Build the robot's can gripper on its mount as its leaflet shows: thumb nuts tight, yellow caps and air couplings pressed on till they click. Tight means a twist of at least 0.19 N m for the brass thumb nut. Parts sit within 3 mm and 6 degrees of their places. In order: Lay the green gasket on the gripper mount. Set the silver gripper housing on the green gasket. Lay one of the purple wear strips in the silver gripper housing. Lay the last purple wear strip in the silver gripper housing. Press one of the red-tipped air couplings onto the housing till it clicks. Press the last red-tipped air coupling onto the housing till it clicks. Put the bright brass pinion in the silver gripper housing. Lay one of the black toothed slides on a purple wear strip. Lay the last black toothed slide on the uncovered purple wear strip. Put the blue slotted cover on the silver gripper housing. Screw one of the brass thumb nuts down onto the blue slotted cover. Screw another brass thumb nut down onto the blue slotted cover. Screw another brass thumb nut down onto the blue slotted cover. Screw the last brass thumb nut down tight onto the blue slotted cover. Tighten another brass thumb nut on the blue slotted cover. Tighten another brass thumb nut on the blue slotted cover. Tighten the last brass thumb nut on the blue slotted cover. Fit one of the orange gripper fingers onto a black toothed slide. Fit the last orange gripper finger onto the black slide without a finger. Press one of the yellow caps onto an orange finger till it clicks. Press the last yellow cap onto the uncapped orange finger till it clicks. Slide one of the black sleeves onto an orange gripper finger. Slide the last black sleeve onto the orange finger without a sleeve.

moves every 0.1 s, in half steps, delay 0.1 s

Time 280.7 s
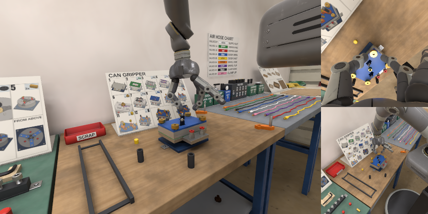C512 R524529389509600497594490468034t500470675i530625657m500527678r470624657e509393319

hold
hold
R502508499
R502514499
R502518499
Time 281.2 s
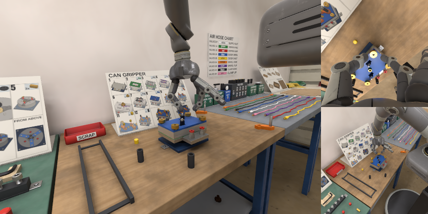C512 R525530389509600497594490468034t500470675i530625657m500527678r470624657e509393319

R500520500
R500516500500498500500
R500512500
R500508500
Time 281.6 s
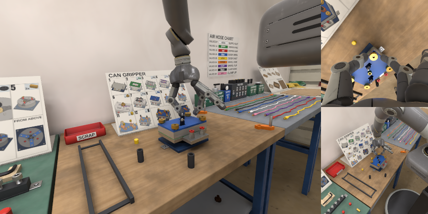C512 R525534389509600496595490469034t500470675i530625657m500527678r470624657e507395321

hold
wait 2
Rt500504500m500496500
hold
Rt500504500
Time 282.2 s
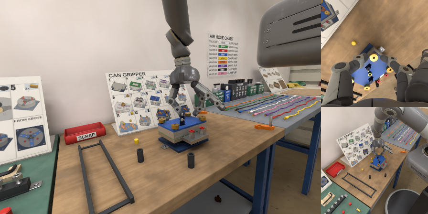C512 R525535389509600497595490469031t500472675i530625657m500526678r470624657e507396321

Rt500504500m500496500
Rt500504500m500496500
Rt500501500m500496500
Rt500499500m500496500
Rm500496500
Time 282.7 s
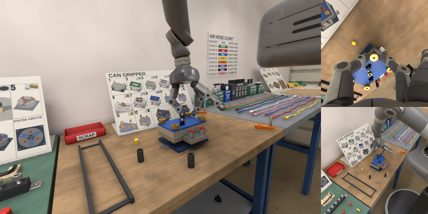C512 R525535389509600497595490469022t500475676i530625657m500521678r470624657e507396321

Rm500500501
Rt500509498i500497503m500489496r500497502
R500500500t500518494i500494505m500477490r500493506
Rt500523490i500493506m500468483r500492506
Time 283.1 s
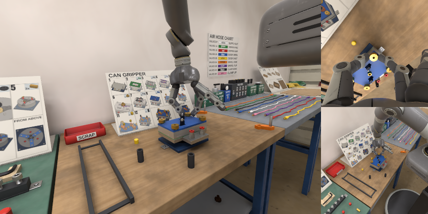C512 R525534389509600497595490469020t500475676i530624657m500518678r470624658e507396321

R500500500500506500500t500522491i500492506r500492506
R500498500500518500500t500522491i500492506m500468483r500492506
R500498500500526500500i500492506m500470485r500492505
R500498500500526500500i500492505r500492505
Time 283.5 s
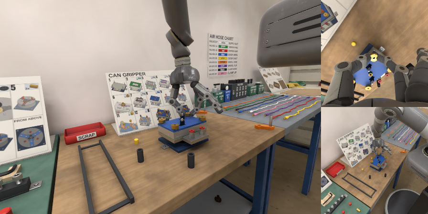C512 R525535389509600496592490463013t500479675i530615665m500516677r470614665e507397321

R500498500500526500500i500492505r500492505
R500500500500528500500i500492505m500469484r500492505
R500500500500528500500i500492505r500492504
R500498500500528500500i500492504r500492504
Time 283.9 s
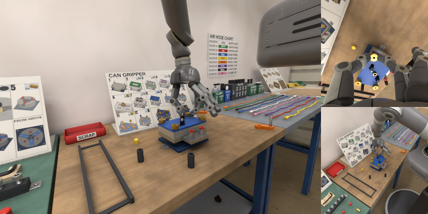C512 R525535389508600494583490445015t500478675i530605671m500517677r470604671e505399321

R502498499500528500500i500494503r500493504
R501500497500528500500
R501500497500528500500i500496502m500467483
R500498500500528500500
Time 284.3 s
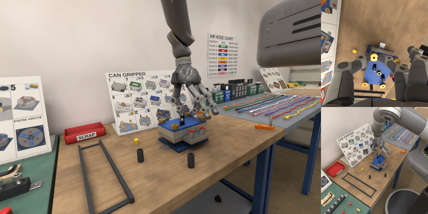C512 R525534389506600493570490429016t500478675i530598675m500517677r470596676e503401320

R500498500500528500500
R502498499500528500500
R502498499500524500500
R501498497500516500500
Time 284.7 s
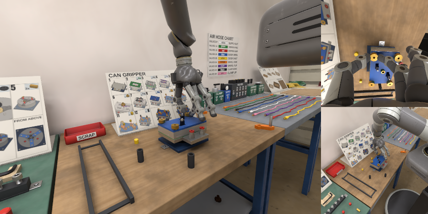C512 R525534389505600492553491416016t500478675i530595676m500517678r470595677e502403319

R501498497500512500500
R502500499500510500500
R500500500500510500500
R500500500500500500500
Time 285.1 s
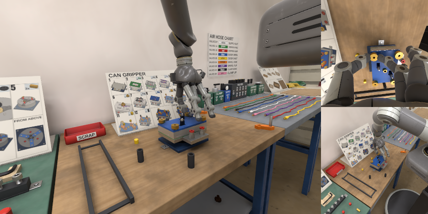C512 R525534389504600491545491411016t500478675i530595676m500517677r470595677e501404319

hold
hold
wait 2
R500500500500502500500
R500500500500506500500
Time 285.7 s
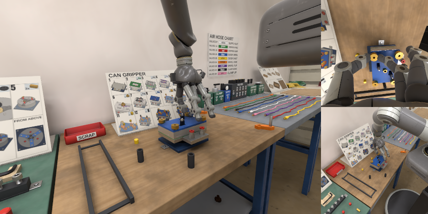C512 R525534389504600492546491412016t500478675i530595676m500517677r470595677e501404319

R500500500500512500500
R500500500500514500500
R500500500500514500500
R500500500500514500500
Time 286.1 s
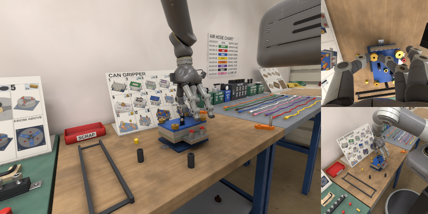C512 R525534389503600491540491409016t500478675i530595676m500517678r470595677e501405319

R500500500500512500500
R500500500500510500500
R500500500500508500500
R500500500500498500500
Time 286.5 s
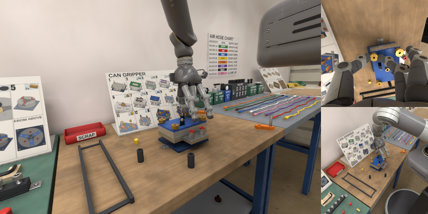C512 R525534389503600491533491406017t500478675i530595676m500517678r470595677e501405319

hold
hold
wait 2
R500498500t500514495m500478491
R500496500t500503499m500494498
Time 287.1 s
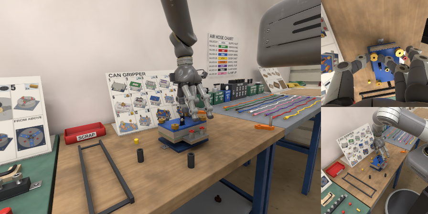C512 R525534389503600491535491407017t500478675i530595676m500517678r470595677e501405319

Rt500499500m500501500
Rt500498500m500502500
Rt500497500m500503500
Rt500495500i500504498m500506500r500504498
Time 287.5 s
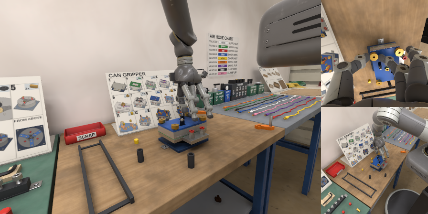C512 R525534389503600491534491407022t500475676i530595676m500520678r470595677e501405319

Rt500494500i500516491m500507500r500516491
Rt500497500i500517491r500522486
R500494500i500516490r500521486
R500482500i500515489r500514490
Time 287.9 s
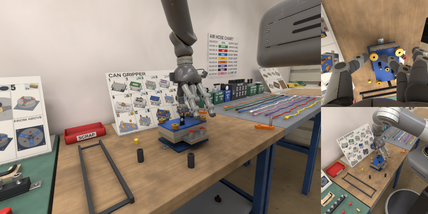C512 R525534389503600491534491406033t500470676i530610668m500527678r470612667e501405319

R496472495500494500500i500512491r500509493
R482466484502474499500i500509493r500505496
R464468472502454499500
R447476464502434499500
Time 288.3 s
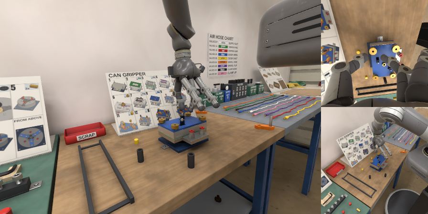C512 R522528387504600493546492412034t500470676i530623658m500528678r470624658e503400315

R437490460500420500500i500501499
R432500459500416500500
R434508463500420500500
R440514467499428498500
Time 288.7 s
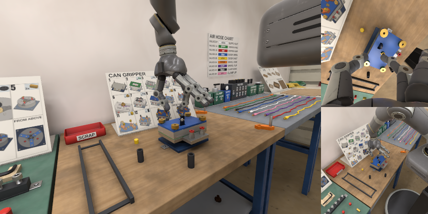C512 R508526378507600497588492453034t500470676i530624657m500528678r470624657e506393305

R454518474499440498500
R470516480497458499500
R484512487498474501500
R495506493
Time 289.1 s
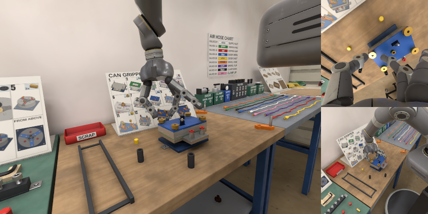C512 R499529372510600499599490492034t500470676i530625657m500528678r470624657e506392303

hold
hold
R500500500500500500500
R500502500
R500506500
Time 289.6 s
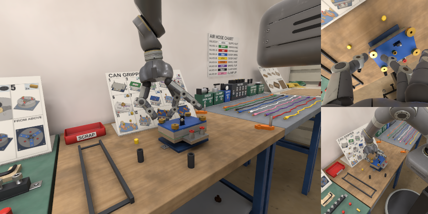C512 R499530372509600499599491495034t500470676i530625657m500528678r470624657e507392303

R500512500
R500516500
R500514500
R500512500
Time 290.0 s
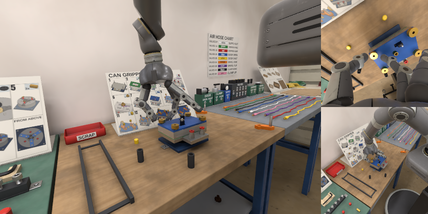C512 R498532372509600499599491495034t500470676i530625657m500528678r470624657e506393304

R500508500500498500500
R500504500
hold
hold
